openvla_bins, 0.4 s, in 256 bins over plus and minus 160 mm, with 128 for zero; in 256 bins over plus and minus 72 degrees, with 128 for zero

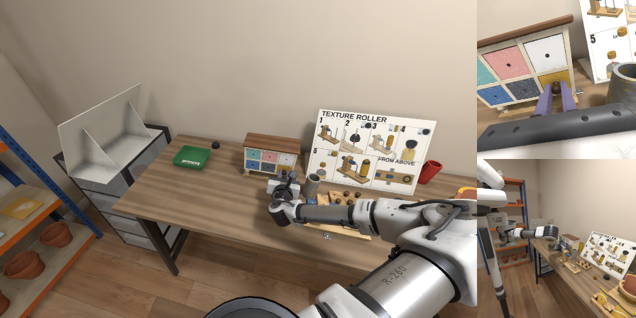R 184 58 757, 24 -46 85, 97 16 -19, 18. Base. Camera 615, 0 -76 -65

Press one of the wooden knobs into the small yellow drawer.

128 129 126 128 128 128 0 128 128 128
